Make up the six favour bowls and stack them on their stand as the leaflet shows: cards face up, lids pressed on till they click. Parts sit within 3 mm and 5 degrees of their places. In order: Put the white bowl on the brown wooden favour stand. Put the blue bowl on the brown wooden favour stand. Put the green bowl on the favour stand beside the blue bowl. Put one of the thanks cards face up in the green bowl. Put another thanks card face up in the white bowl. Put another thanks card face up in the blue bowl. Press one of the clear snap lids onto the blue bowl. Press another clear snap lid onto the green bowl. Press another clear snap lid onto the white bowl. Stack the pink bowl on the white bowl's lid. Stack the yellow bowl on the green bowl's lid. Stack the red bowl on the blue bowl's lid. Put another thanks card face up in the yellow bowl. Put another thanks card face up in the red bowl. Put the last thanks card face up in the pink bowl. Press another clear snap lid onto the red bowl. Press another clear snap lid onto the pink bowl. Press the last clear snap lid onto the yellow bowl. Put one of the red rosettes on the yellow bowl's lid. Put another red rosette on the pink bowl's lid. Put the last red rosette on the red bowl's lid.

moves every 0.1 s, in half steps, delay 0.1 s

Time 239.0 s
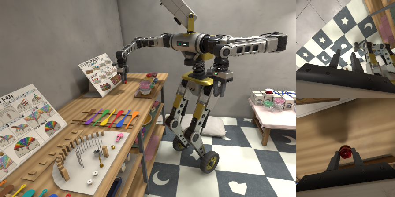C525 R443614586499600500532500595037e467551652 L577597455500600500458500591033e647542472

R583454442
R583456442
R583462440
R585470440
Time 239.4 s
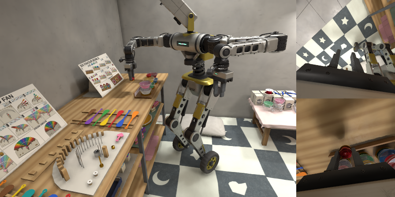C525 R460605573499600500532500595037e463548644 L577597455500600500458500591033e647542472

R587480440500502500500
R581488442e484488428
R562494455
R540498470
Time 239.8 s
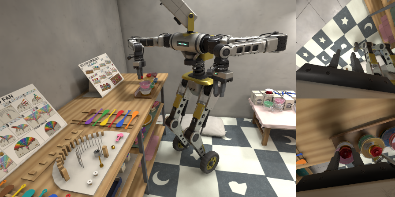C525 R477601561499600500532500595037e460546629 L577597455500600500458500591033e647542472

R518498485
R505500495
R500500500
hold
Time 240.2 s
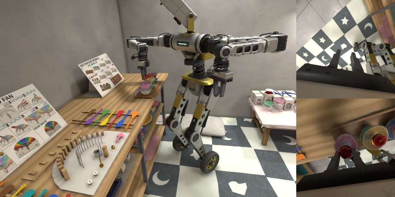C525 R481601558499600500532500595037e459546627 L577597455500600500458500591033e647542472

hold
R500500500500494500500
R500502500500490498500
R498514500500490498500
R498524500500494500500
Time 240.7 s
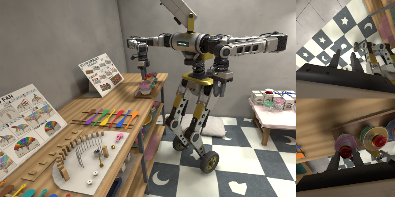C525 R481601558500600500528500596037e459547627 L577597455500600500458500591033e647542472

R500526502500496500500
R502522502
R500512500
R500504500500500500515
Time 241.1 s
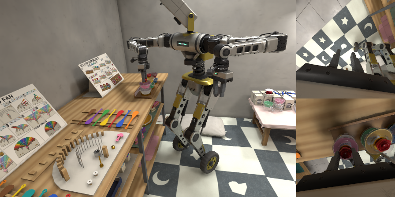C525 R481606558500600500525500597037e459549627 L577597455500600500458500591033e647542472

R500500500500500500509
hold
hold
hold
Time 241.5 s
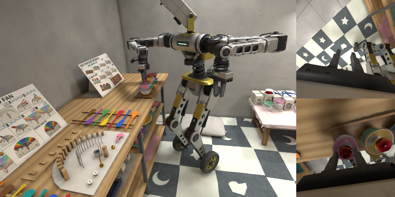C525 R481606558500600500525500597046e459549627 L577597455500600500458500591033e647542472

hold
R500484500
R496468503500502500500
R489458520498512498500
R479458541497524496500
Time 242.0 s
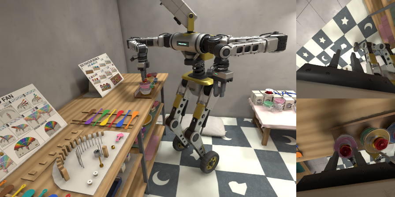C525 R480601560501600499529500596046e460546630 L577597455500600500458500591033e647542472

R467476567497538492500
R455496587497548490506
R451506596495552491500
R451508596495554491500
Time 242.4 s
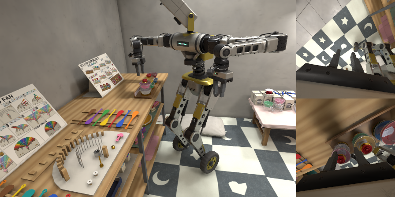C525 R471598577506600495558501582052e467547651 L577597455500600500458500591033e647542472

R451508596495554491500
R448508594493554493500
R446508594491554493500
R446506594491554495500
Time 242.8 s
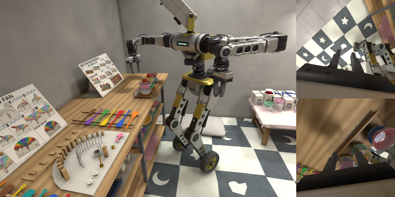C525 R461600597508599486585500552052e482547672 L577597455500600500458500591033e647542472

R448506594491554495500
R446508594489554495500
R446508594490554497500e562500542
R444506595490554499500e555504533
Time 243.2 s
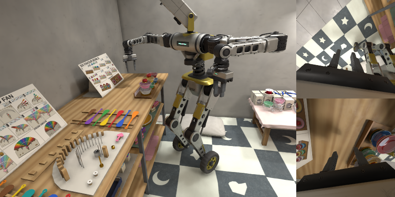C525 R450601617504597476599500514052e497546683 L577597455500600500458500591033e647542472

R444506595490554501500e548504528
R444506595490554501500e543500522
R444508595490554501500e537500517
R442508595490552503500e530500512
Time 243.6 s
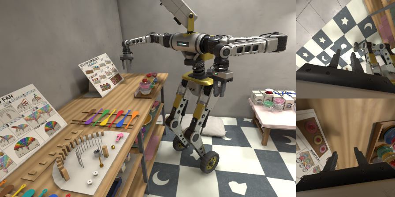C525 R438602638492595469597500475052e506547688 L577597455500600500458500591033e647542472

R443508597491554505500e521500509
R443508599491554505500e517502508
R443510599491554505500e509502505
R443516597491554507500e503502504
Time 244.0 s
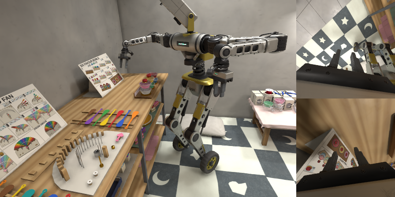C525 R426604659476592469579500439052e510547689 L577597455500600500458500591033e647542472

R445524596493552509500e496502501
R444532595495552509500e487504496
R444536595495552509500e479506493 Le500504498
R444536595495550509500e472506488
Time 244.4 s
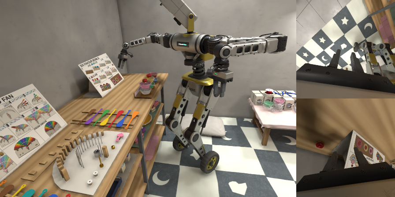C525 R415611679460589477550500414052e507548688 L577597455500600500458500591033e647543472

R446536592495548511500e466504485
R451536585497546510500e461506481 Le498494500
R463526566499536508500e465506483
R474516544501524506500
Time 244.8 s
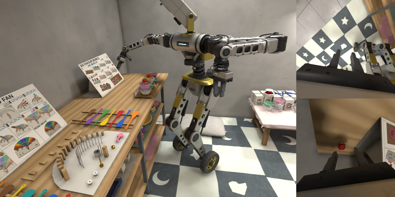C525 R405617698449585489520500402052e500549684 L577597455500600500458500591033e647542472

R487508520
hold
hold
R500500498500502500500
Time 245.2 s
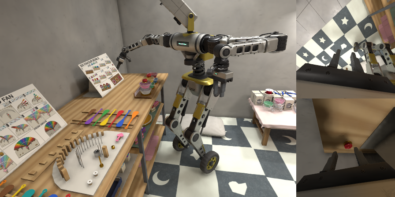C525 R404618700447585492516500401052e498549684 L577597455500600500458500591033e647542472

hold
R500500500
R498500500
R488502504500506502500
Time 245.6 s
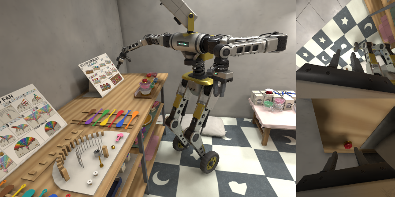C525 R404618700447585492515500401052e498549684 L577597455500600500458500591033e647542472

R474502504499516504500
R454510492499530504500
R440516478501540504500
R446516475500536502500
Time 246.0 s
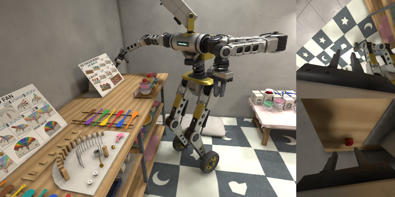C525 R395620699445583503495500400052e490549679 L577597455500600500458500591033e647542472

R463510481500524500500
R483504492500512500500
hold
hold
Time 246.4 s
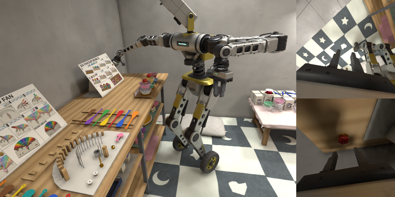C525 R390622696445583509484500401052e485550675 L577597455500600500458500591033e647542472

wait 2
R500510500
R502524500502502500500
R502542498
R500550498
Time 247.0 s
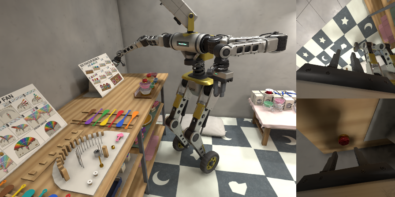C525 R390625696445583510483501401052e484551674 L577597455500600500458500591033e647542472

R500542500
R500528500
R500514500
hold
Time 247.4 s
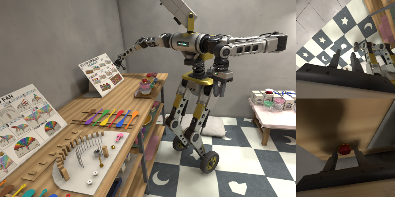C525 R390633696445583510483501401052e481554671 L577597455500600500458500591033e647542472

R500500500
R500500500500500500492
hold
hold
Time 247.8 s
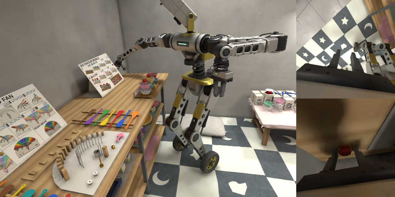C525 R390633696445583510483501401044e481554671 L577597455500600500458500591033e647542472

hold
R500500500498500500488
hold
R500500500
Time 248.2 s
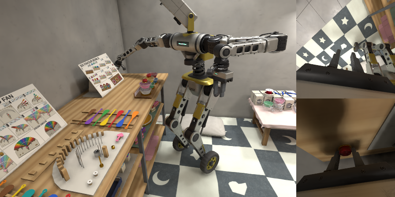C525 R390633696445583509483500401037e481554671 L577597455500600500458500591033e647542472

hold
R500498500500500500493
R500486500
R500472500
R500464500
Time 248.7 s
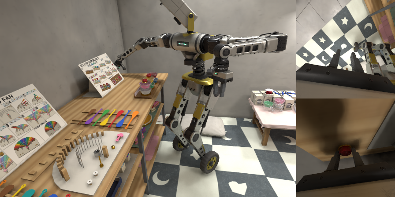C525 R390631696445583509483500401037e482553672 L577597455500600500458500591033e647542472

R500466500
R500478500
hold
hold
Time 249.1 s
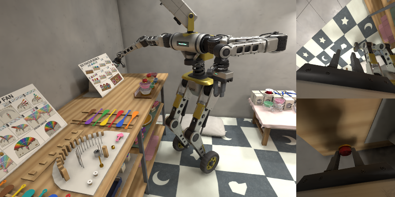C525 R390625696445583509483500401037e484551674 L577597455500600500458500591033e647542472

hold
R511492507502492500500
R526482515502482500500
R544470524500470502500
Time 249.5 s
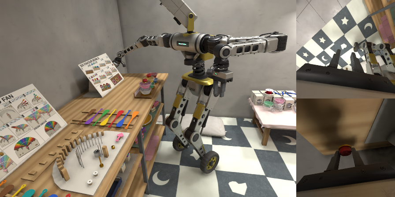C525 R393624698445583507489501401037e487550677 L577597455500600500458500591033e647542472

R556464525498462500500
R551472515498464500500
R536486499500474500500e539502521
R519498493500486500500e522506511
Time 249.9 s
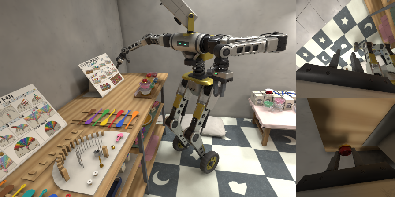C525 R403618700444583493513500401037e498549684 L577597455500600500458500591033e647542472

hold
hold
hold
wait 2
Re504510499
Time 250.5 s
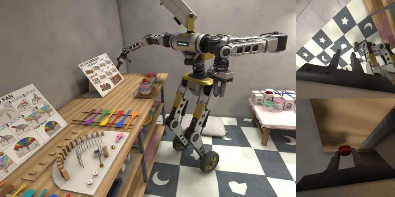C525 R403618700444583492515500401037e499549684 L577597455500600500458500591033e647542472

Re506520503
hold
R500500502e508520501
Re508522501
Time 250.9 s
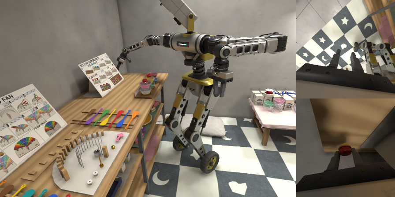C525 R403618700444583492515500401037e500553685 L577597455500600500458500591033e647543472

hold
Re506518499
Re506524499
R500500500e506528497
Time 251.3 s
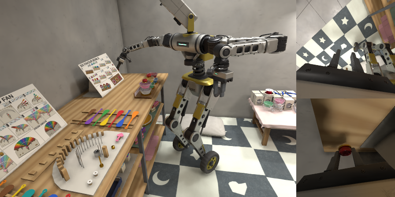C525 R403618700444583492515500401037e502557685 L577597455500600500458500591033e647542472

Re506526497
Re504522497
hold
hold
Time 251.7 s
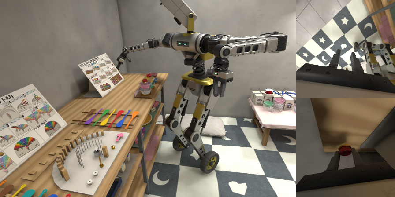C525 R403618700444583492515500401037e502562684 L577597455500600500458500591033e647542472

hold
R502498498500498500500
R511496488500492500500
R523496475500480500500
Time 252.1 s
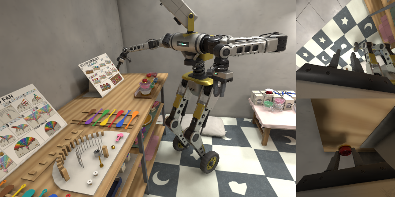C525 R404618699445583490517500402037e503562685 L577597455500600500458500591033e647542472

R542492452500464500500e540524511
R560486435500448500500e550526513
R570482426500440500500e552524511
R576484421500438498500e546520508
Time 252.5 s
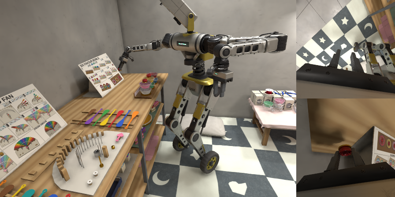C525 R415615687451583473549501413037e513567687 L577597455500600500458500591033e647542472

R576484419500436498500e537516505
R578484421500436498500e531510506
R578482421498436498500e527506504
R578484423498436498500e521502503
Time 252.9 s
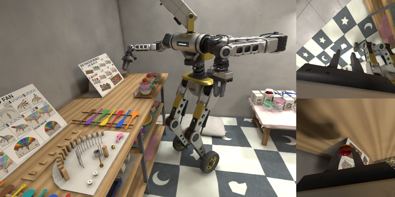C525 R431612670468583455582501443037e521570688 L577597455500600500458500591033e647543472

R578484423498436500500e516502502
R578484425500436498500e512498502
R581482426500436498500e506498501
R581482426500436498500e502496502
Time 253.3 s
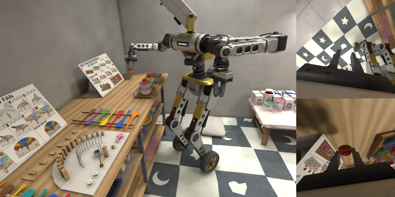C525 R448608654492583445599501486037e524570689 L577597455500600500458500591033e647542472

R581484426498436498500e498494502
R579484429500436498500e492492501
R579484429500436498500e486492500
R579482429500436498500e482490500
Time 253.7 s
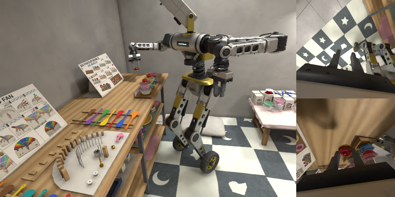C525 R464605639517583447595501532037e523568689 L577597455500600500458500591033e647542472

R579484432500436498500e476476503
R578484433500436498500e464462503
R578486433498436498500e455464498
R576488433498438498500e446472491
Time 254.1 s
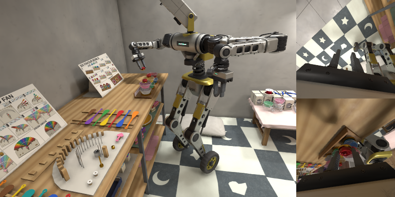C525 R481601624539583461570500571037e516562689 L577597455500600500458500591033e647542472

R574490437500440500500e437472484
R569494442500442500500e431470479
R552496454500456498500
R532498471498472498500
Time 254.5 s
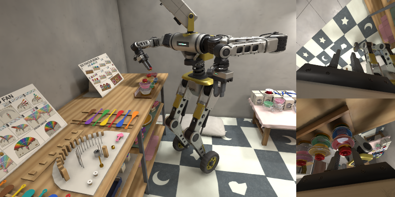C525 R494600612551583480537500593037e503556686 L577597455500600500458500591033e647542472

R516498486498486498500
R505500495500496500500
hold
R500500500
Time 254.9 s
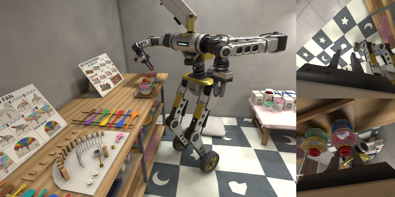C525 R496600611553583483531500595037e500555684 L577597455500600500458500591033e647542472

hold
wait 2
R498512500
R500524500
R500528500
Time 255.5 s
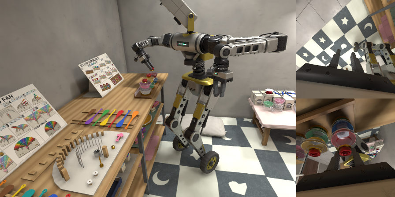C525 R496601611553583483531500595037e500554684 L577597455500600500458500591033e647542472

R500524500
R500514500
R500504500500500500514
R500500500500500500509
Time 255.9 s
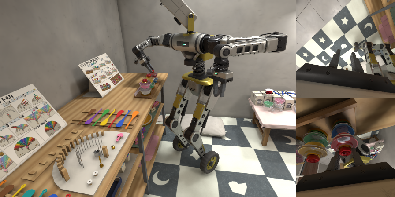C525 R497605611553583482531500595037e500554684 L577597455500600500458500591033e647542472

hold
hold
hold
hold
R498486500
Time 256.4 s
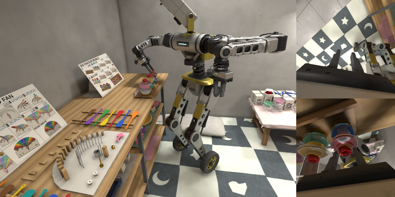C525 R497605611553583483531500595046e500554684 L577597455500600500458500591033e647542472

R496468503
R483446508501500508500
R466430519504500516540
R442434530510500527540
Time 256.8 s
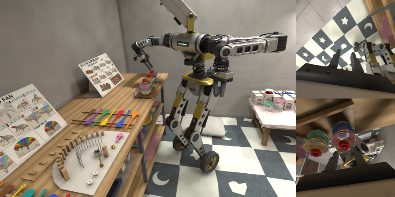C525 R493595613548586483532501595051e501555685 L577597455500600500458500591033e647542472

R421444541513500537540e494504497
R412450547514500541518
R410452549514500541500
R412452547514500541500
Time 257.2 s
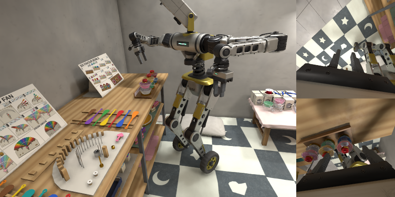C525 R475584622522597492532501595100e499554684 L577597455500600500458500591033e647542472

R417454544513500537500
R436466533510500529500
R458478520507500519500
R479488511
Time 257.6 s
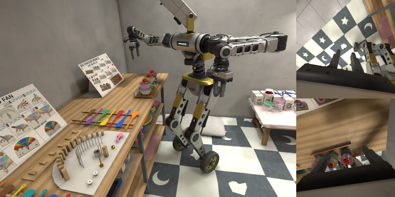C525 R462576629502600499532500595100e498553683 L577597455500600500458500591033e647542472

hold
R498500500500500502500
hold
hold
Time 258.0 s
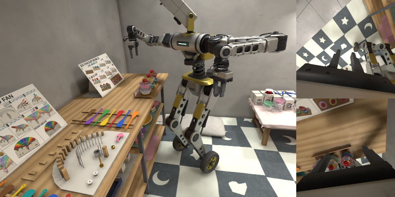C525 R461576630500600500531500595100e498553683 L577597455500600500458500591033e647542472

hold
hold
hold
hold
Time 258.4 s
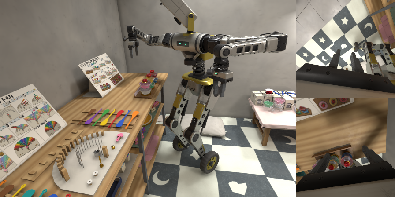C525 R461576630500600500532500595100e498553683 L577597455500600500458500591033e647542472

hold
hold
hold
hold
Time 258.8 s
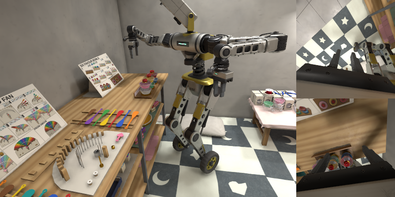C525 R461576630500600500532500595100e498553683 L577597455500600500458500591033e647542472

done
